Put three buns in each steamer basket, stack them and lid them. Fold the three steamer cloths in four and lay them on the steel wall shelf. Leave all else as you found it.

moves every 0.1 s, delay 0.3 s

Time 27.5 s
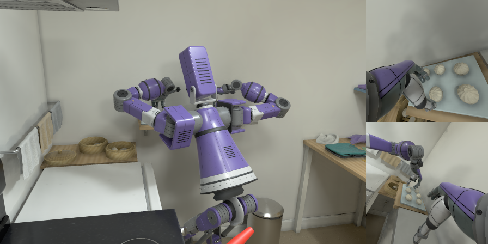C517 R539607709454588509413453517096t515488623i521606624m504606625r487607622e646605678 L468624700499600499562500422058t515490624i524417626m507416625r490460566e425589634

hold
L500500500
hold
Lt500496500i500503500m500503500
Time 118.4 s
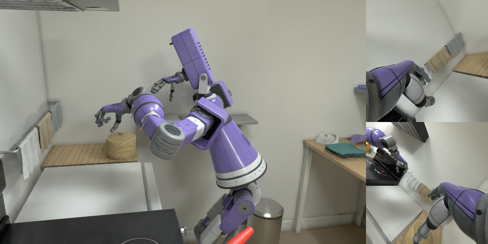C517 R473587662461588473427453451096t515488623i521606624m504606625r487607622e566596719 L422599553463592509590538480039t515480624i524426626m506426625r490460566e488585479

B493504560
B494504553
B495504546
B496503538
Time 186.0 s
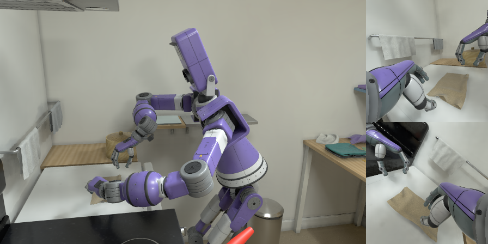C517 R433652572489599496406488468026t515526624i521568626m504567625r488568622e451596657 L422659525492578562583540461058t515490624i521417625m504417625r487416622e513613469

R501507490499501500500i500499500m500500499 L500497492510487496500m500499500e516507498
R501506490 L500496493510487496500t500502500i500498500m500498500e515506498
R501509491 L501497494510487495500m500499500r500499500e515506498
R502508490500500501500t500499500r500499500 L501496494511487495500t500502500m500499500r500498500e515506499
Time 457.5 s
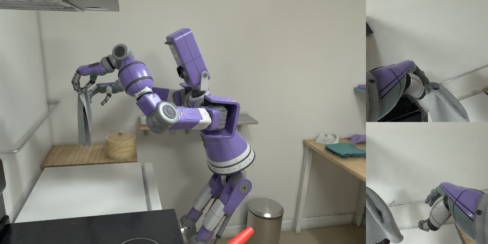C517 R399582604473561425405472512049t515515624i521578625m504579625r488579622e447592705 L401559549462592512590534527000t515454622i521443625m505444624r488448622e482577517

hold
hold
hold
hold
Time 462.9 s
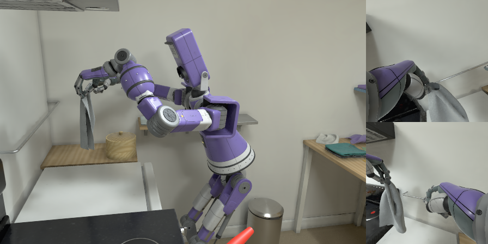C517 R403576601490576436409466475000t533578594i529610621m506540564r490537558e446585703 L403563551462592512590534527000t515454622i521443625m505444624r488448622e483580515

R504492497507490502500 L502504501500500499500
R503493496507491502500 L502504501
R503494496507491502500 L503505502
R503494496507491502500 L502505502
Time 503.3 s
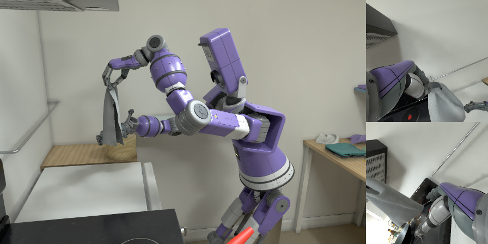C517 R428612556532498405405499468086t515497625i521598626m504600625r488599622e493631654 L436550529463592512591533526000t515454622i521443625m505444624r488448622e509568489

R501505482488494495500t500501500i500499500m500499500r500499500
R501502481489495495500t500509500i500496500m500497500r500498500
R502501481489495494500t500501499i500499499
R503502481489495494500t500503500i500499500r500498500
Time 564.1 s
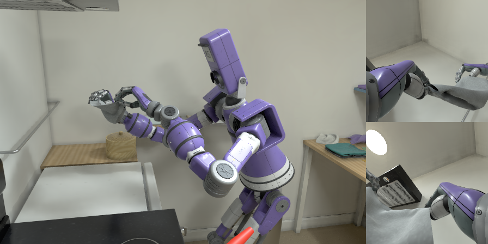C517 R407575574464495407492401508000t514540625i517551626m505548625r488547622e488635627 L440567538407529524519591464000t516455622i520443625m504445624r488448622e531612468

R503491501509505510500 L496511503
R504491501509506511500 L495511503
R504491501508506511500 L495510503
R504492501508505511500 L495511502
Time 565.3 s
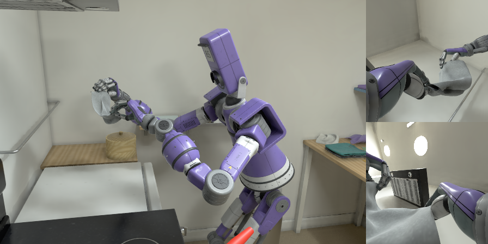C517 R410564576444504417535411472000t514540625i517551626m505547625r488547622e484627634 L435581541407529524519591464000t516455622i520443625m504445624r488448622e531623473

R505491501510507508500 L497512502t499515502i500493500m500491502r500487500
R504492500510507507500 L497511502t499511502i500498500m500495501r500494500
R504494499510507507500 L499510501t500515502i500492500m500492501r500492500
R503495499510507507500 L500510501t500505501i500498500m500498500r500498500
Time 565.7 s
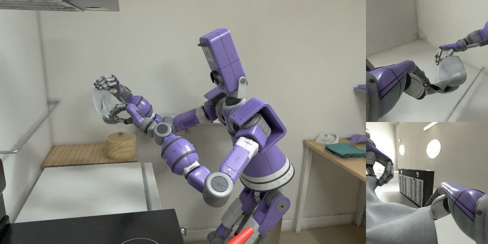C517 R411562577437505423545421458000t514540625i517551626m505547625r488547622e483624637 L434585542407529524519591464000t516455622i521443625m504445624r488446622e531627475

R503495500510507507500 L503510501t500508500i500493500m500493500r500493500
R503495501510507507500 L506509501t500502500i500498500m500498500r500498500e507505499
R503496500511507506500 L507509500502500497500t500506500i500493500m500493500r500493500
R503495500512508504500 L507508500504501495500t500502500i500498500m500498500r500498500
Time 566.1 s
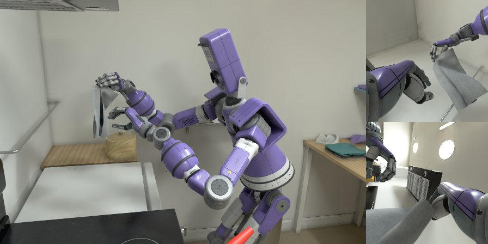C517 R412559577428508431548433443000t514540625i517551626m505547625r488547622e482621641 L433589542407529524519591464019t515470624i521437625m504436625r487436622e532630477

R503496500512508503500 L508508500504501494500t500507500i500493500m500493500r500493500
R502496500512507504500 L509507500504501493500t500502500i500498500m500498500r500498500
R502496500512507504500 L509507500505501493500t500507500i500493500m500494500r500493500
R502495500512507504500 L510509500505501493500t500502500i500498500m500498500r500498500
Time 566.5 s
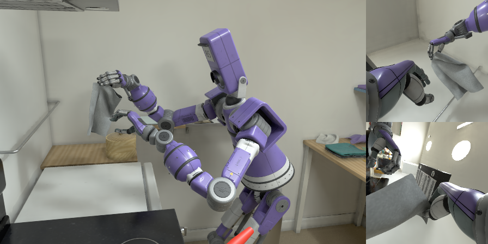C517 R413557577421511440547447429000t514540625i517551626m505547625r488547622e482617646 L436593543408531525522592466029t515475624i521431625m504431625r487430622e534632476

R503495500512507503500 L511509500505501494500t500507500i500493500m500493500r500493500
R504496499512507503500 L512509500504501493500t500502500i500499500m500498500r500499500
R503496499512508504500 L512509500504501493500t500507500i500494500m500494500r500494500
R502497500512507504500 L512509501505501494500t500502500i500498500m500499500r500498500
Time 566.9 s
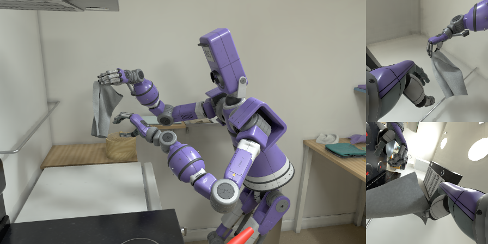C517 R414556578414515451541463417000t515540625i517552626m505547625r488547622e481611650 L440596543412538529530591472040t515481624i521425625m504425625r487425622e537632475

R502497500511506503500 L510508501504500494500t500507500i500493500m500494500r500494500
R502497500509505502500 L508506500503500495500t501502500i500498500m500498500r500498500
R501497500506504502500 L506505500502500497500t501504500i500496500m500496500r500496500
R501498500504503501500 L505504500502501498500
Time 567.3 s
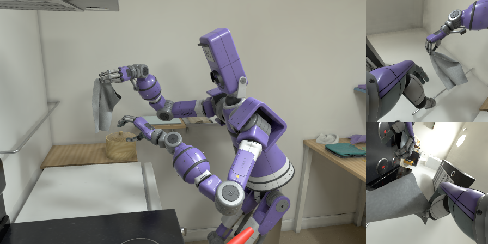C517 R415554578409517463533480408000t515540625i517552626m505547625r488547622e480605652 L445600544416543533538590478051t514486624i521420625m504420625r487420622e541634474

R501499500503502501500 Lt500502500
hold
R500501500500500500500
hold
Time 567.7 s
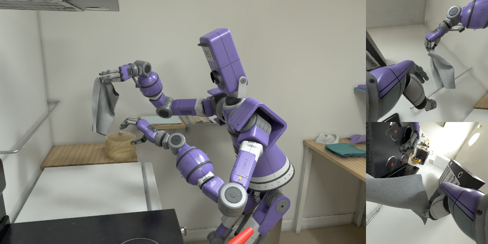C517 R415553578406518471528490405000t515540625i517552626m505547625r488547622e480601652 L448603544418546535542589481058t515490624i521416625m504417625r487416622e544635473

hold
hold
hold
hold
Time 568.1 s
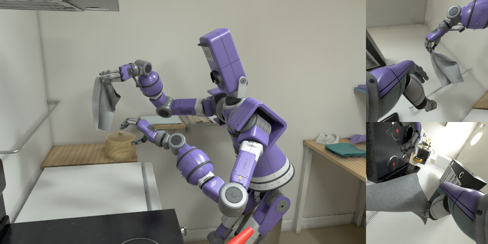C517 R415553578406517472527492404000t515540625i517552626m505547625r488547622e480601652 L448603544419546535542589481060t515491624i521416625m504416625r487415622e544634473

hold
hold
hold
hold
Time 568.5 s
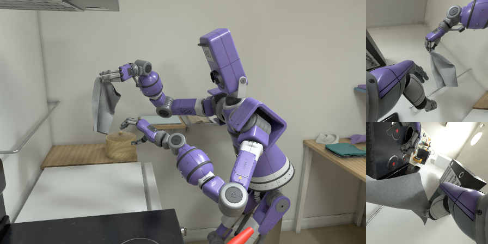C517 R415553578406517472527491404000t515540625i517552626m505547625r488547622e480601652 L448603544419546535542589481060t515491624i521416625m504416625r487415622e544634473

hold
hold
hold
hold
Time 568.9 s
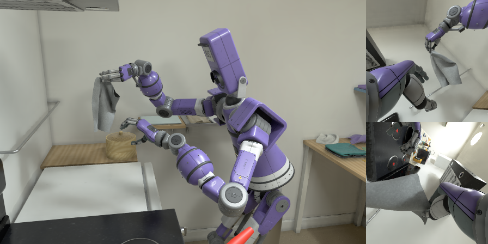C517 R415553578406517472527491404000t515540625i517552626m505547625r488547622e480601652 L448603544419546535542589481060t515491624i521416625m504416625r487415622e544634473

hold
hold
hold
hold
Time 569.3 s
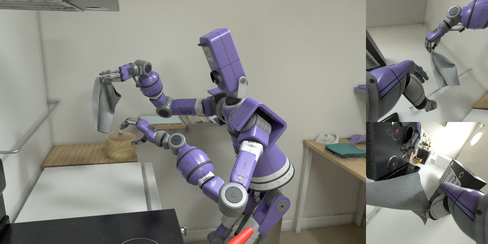C517 R415553578406517471527491404000t515540625i517552626m505547625r488547622e480601652 L448603544419546535542589481060t515491624i521416625m504416625r487415622e544634473

hold
hold
hold
hold
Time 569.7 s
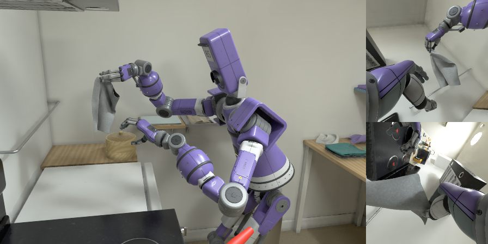C517 R415553578406517471527491404000t515540625i517552626m505547625r488547622e480601652 L448603544419546535542589481060t515491624i521416625m504416625r487415622e544634473

hold
hold
hold
hold
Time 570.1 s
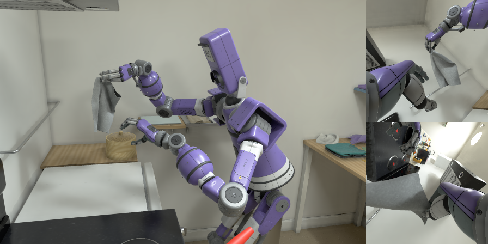C517 R415553578406517471527491404000t515540625i517552626m505547625r488547622e480601652 L448603544419546535542589481060t515491624i521416625m504416625r487415622e544634473

hold
hold
hold
hold
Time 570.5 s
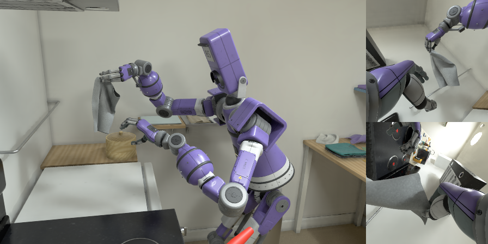C517 R415553578406517471527491404000t515540625i517552626m505547625r488547622e480601652 L448603544419546535542589481060t515491624i521416625m504416625r487415622e544634473

hold
hold
hold
hold
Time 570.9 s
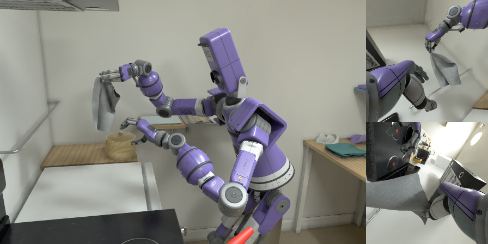C517 R415553578406517471527491404000t515540625i517552626m505547625r488547622e480601652 L448603544419546535542589481060t515491624i521416625m504416625r487415622e544634473

hold
hold
hold
hold
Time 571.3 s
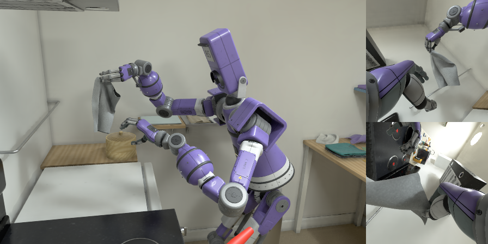C517 R415553578406517471527491404000t515540625i517552626m505547625r488547622e480601652 L448603544419546535542589481060t515491624i521416625m504416625r487415622e544634473

hold
hold
hold
hold
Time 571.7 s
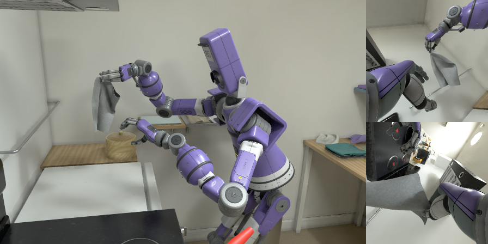C517 R415553578406517471527491404000t515540625i517552626m505547625r488547622e480601652 L448603544419546535542589481060t515491624i521416625m504416625r487415622e544634473

hold
hold
hold
hold
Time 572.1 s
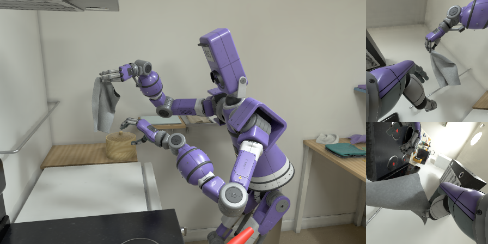C517 R415553578406517471527491404000t515540625i517552626m505547625r488547622e480601652 L448603544419546535542589481060t515491624i521416625m504416625r487415622e544634473

L500499500502500498500
R499500499 L499498501504500497500
R500500499500501500500 L499496501506500496500
R500500499500502500500 L498495501509500496500i500501500
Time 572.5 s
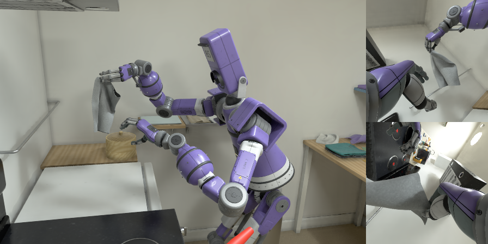C517 R415553578406517471527491404000t515540625i517552626m505547625r488547622e480601652 L448603544419546535543589482060t515491624i521416625m504416625r487415622e544634473

R501500499500502500500 L497493501511500494500
R501500498500502500500 L496492502513500493500t500499500m500501500r500501500
R500500498500503500500 L496491502514500492500
R500500498500503500500 L495492502514500492500i500501500
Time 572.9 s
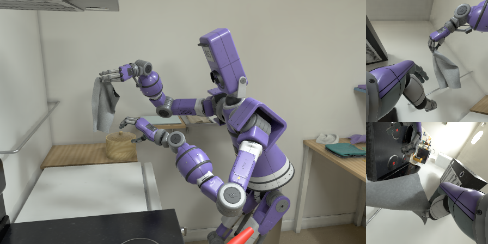C517 R415553578405517473526491404000t515540625i517552626m505547625r488547622e480601652 L447601544421547540547588491059t515491624i521416625m504416625r487415622e542635474

R500500498500503500500 L496491502514500492500
R501500498 L496491502514500492500e491502508
R501500499500502500500e500497502 L496492502514501492500e492502507
R500501499500503500500 L496492502514501493500e492504509
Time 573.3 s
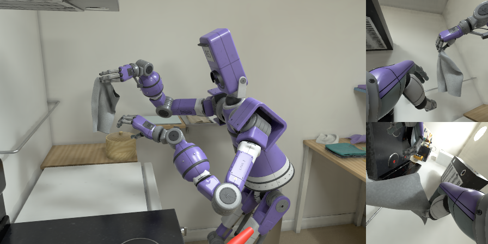C517 R415553577404517477522491403000t515540625i517552626m505547625r488547622e480600652 L446598546426546550557582508058t515490624i521417625m504417625r487416622e539637478

R500501499500503500500 L496491502514500493500t500499500e491505511
R501500498500503500500 L496491502514500492500t500499500r500501500e491504512
R501500498 L496492502514500492500t500495500i500503500m500502500e491504513
R500500498500502500500 L497492502514500492500t499500500i500501500m500501500e492504512
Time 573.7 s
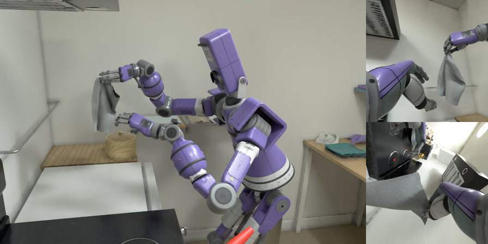C517 R415554577404518480518491402000t515540625i517552626m505547625r488547622e479600652 L444594547432542560565572523058t515490624i521417625m504417625r487416622e535638481

R500501498501503500500 L497493503514500492500t499500500e492504513
R500500498500503500500 L496492502514500493500t500501500r500501500e492503513
R500501498500503500500 L496493502514500492500
R500501498 L497493503514500492500i500501500
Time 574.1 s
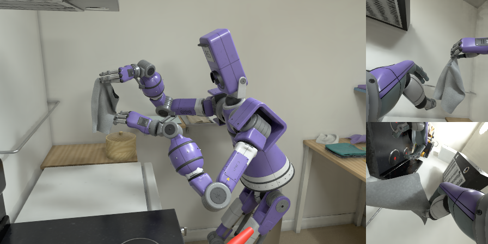C517 R416554576403518483515491402000t515540625i517552626m505547625r488547622e479600651 L443590548436536568572558537054t515488625i521419625m504418625r487417622e531640486

R501500498500502500500 L497492503514500493500i500501500m500501500
R501500498500503500500 L496492503514500492500t500499500
R500500498500503500500 L496492502514500492500
R500501498500503500500 L497493503514500492500r500501500
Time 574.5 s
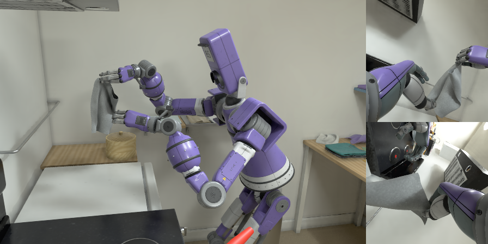C517 R416554576402518487512492401000t515540625i517552626m505547625r488547622e479600650 L441587549440528575578542547055t515488625i521419625m504418625r487418622e528641491

R500501498 L496494503514500492500
R501500498500502500500 L496493503514500493500
R500499498500503500500 L497493503514500493500m500501500
R500500498500503500500 L497492502514500492500e492498512
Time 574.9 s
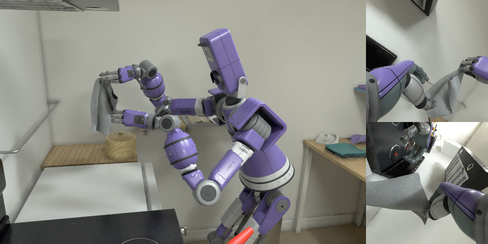C517 R416554575402518491507491401000t515540625i517552626m505547625r488547622e478599649 L440583550442518580581523554053t515487625i521419625m504419625r487418622e524642498

R501501498500503500500 L497492503514501492500e491494505
L496492503514501492500r500501500e492492500
R500500498500502500500 L496493503514500492500t500499500i500501500e493493503
R500500498500503500500 L497492503513500493500t500499500e493493503
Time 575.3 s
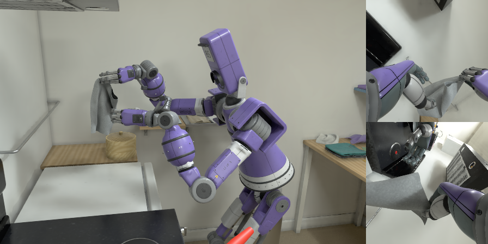C517 R416554574402518495504491400000t515541625i517552626m505547625r488547622e478599648 L439580552444507582583503556053t515487625i521419625m504419625r487419622e520642504

R500501498500503500500 L497493503513500492500t500495500i500503500m500502500e493492500
R501501499500503500500 L497493502514500492500t500499500i500501500m500501500e493491497
R501499499 L497492502513500493500e494493500
R500500498501502500500 L498495502510500495500e496495500
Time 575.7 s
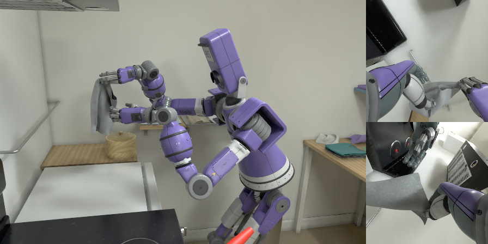C517 R416554574402518498500491400000t515541625i517552626m505547625r488547622e478599646 L437576553444496583582483554052t515487625i521420625m504420625r487419622e517639504

L499495502507500496500e497496500
R500501499500501500500 L499497501505500497500
R500501500
hold
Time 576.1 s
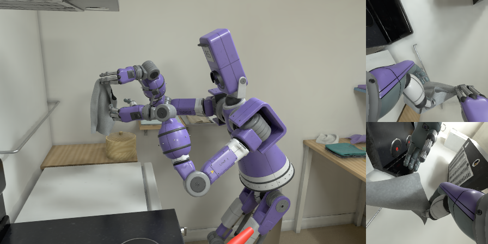C517 R416554573402518501497492400000t515541625i517552626m505547625r488547622e477599645 L436573554444486582580467550049t515485624i521421625m504421625r487419622e515636504

hold
hold
hold
hold
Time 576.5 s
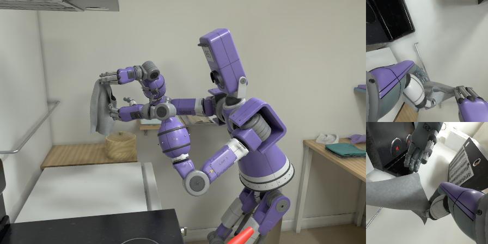C517 R416554573402518502497492400000t515541625i517552626m505547625r488547622e477599645 L436573554444485581580464549049t515485624i521421625m504421625r487419622e514636505

R500499501
hold
hold
hold
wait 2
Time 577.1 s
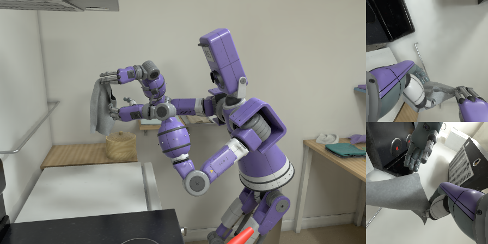C517 R416554574402518502497492400000t515541625i517552626m505547625r488547622e477599645 L436573554444485581580464549049t515485624i521421625m504421625r487419622e514636505

L499500502m500501500r500501499e499498498
L498499504r500503499e498496496
L496499505t500495500i500503500r500502500e497496499
L496498507t500498500i500502500m500502500r500502500e496496503
L495497510t500496500i500502500r500502500e495494504
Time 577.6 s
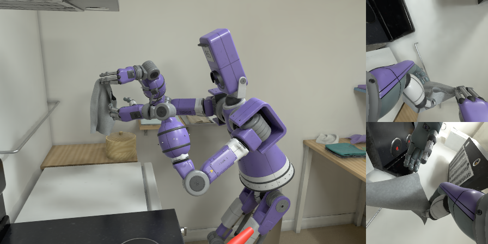C517 R416554574402518502497492400000t515541625i517552626m505547625r488547622e477599645 L435573555444485581580464549049t515486625i521421625m504421625r488421621e514635504

L494496513t501491498i500505499m500504499r500504500e494492502
L493497513t500500499i500501500m500501500r500503500e493491501
R499501500 L492497512t500495499i500503500m500502500r500503500e493491501
L493497510t499502501i500500501e494491500
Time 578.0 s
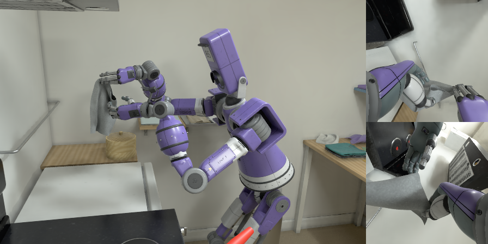C517 R416554574402518502497492400000t515541625i517552626m505547625r488547622e477599645 L433572558444485581580464549044t515482625i521423625m504423625r488423621e513634505

L494498509t500499501i500501500m500501500r500502500e495491499
L496500506t500492499i500505499m500503499r500501500e497493497
L497499504t500499500i500502500m500501500e498494496
Lt500495499i500504500m500502500e499496497
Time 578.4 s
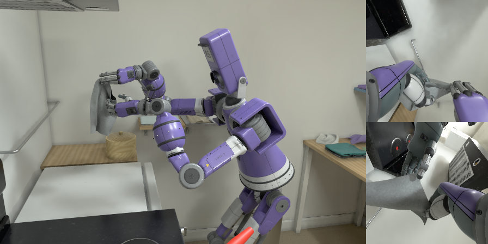C517 R416554574402518502497492400000t515541625i517552626m505547625r488547622e477599645 L430570562444485581580464549038t515478624i521426625m504425625r488426621e510630505

Lt500505501i500499501
L500500500i500499500
hold
hold
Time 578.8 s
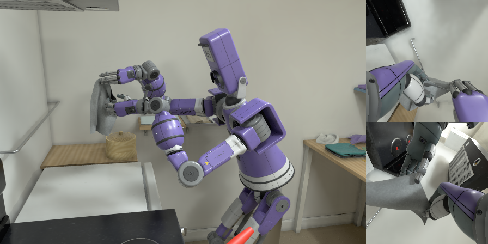C517 R416554574402518502497492400000t515541625i517552626m505547625r488547622e477599645 L429570564443485581580464549031t515474624i521430625m504427625r488427621e509627504

hold
Lt500497500i500502500m500502500r500502500
Lt500495500i500504500m500504500r500505500
Lt500495500i500504500m500504500
Lt500495500i500504500m500504500r500505500
Lt500496500i500504500m500504500r500505500
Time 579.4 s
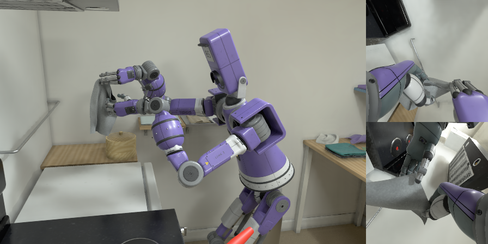C517 R416554574402518502497492400000t515541625i517552626m505547625r488547622e477599645 L429570564444485581580464549033t515477624i521429625m504429625r488428621e509627504

Lt500496500i500504500m500504500r500505500
Lt500496500i500505500m500504500r500505500
Lt500496500i500505500m500504500r500505500
Lt500496500i500505500m500504500r500505500
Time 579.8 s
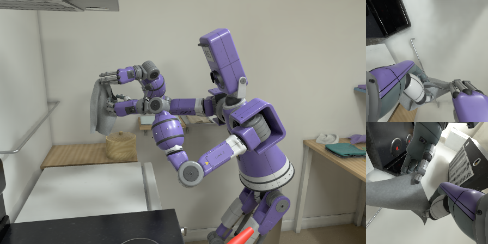C517 R416554574402518502497492400000t515541625i517552626m505547625r488547622e477599645 L429570564444485581580464549022t515471624i521434625m504434625r488435621e509627504

Lt499495500i500505500m500504500r500505500
Lt499495500i500505500m500504500r500505500
Lt500495500i500505500m500504500r500505500
Lt500495500i500505500m500504500r500505500
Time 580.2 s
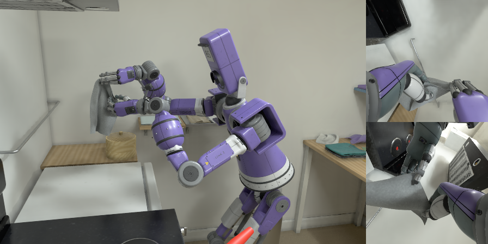C517 R416554574402518502497492400000t515541625i517552626m505547625r488547622e477599645 L429570564444485581580464549012t516467625i521440625m504439625r488441622e509627504

Lt500495500i500505500m500504500r500505500
Lt500495500i500506500m500505500r500505500
Lt500493499i500507498m500505500r500505500
Lt500492499m500505500
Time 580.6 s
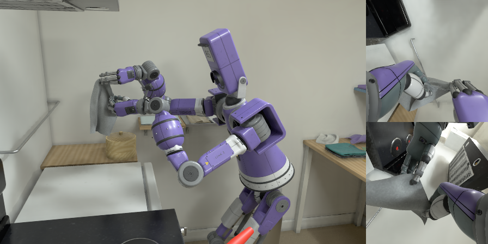C517 R416554574402518502497492400000t515541625i517552626m505547625r488547622e477599645 L429570564444485581580464549001t515461625i521446626m504444625r488447622e509627504

Lt500496499i500504499m500506500
Lt501493498m500502499
Lt502484495i499507497m500504497
Lt503476491i498512495m500505496
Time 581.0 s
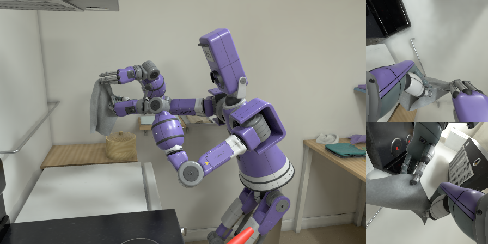C517 R416554574402518502497492400000t515541625i517552626m505547625r488547622e477599645 L429570564444485581580464549000t514463626i521450625m504449626r487453622e509627504

Lt504472489i498515493m500507496
hold
hold
hold
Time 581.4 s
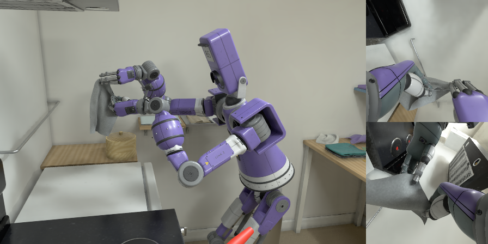C517 R416554574402518502497492400000t515541625i517552626m505547625r488547622e477599645 L429570564444485581580464549000t513461626i520449626m503449625r488453622e509627504

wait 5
R501501501499501499500 L500500500499501500500
R501502502499503498500 L500501500497501500500
R502503503498504497500 L500501500495502501500
R503503504497505496500 L501501500494503501500
R503505506497506494500 L501501499492503501500
R503506507497507493500 L501502499490504501500
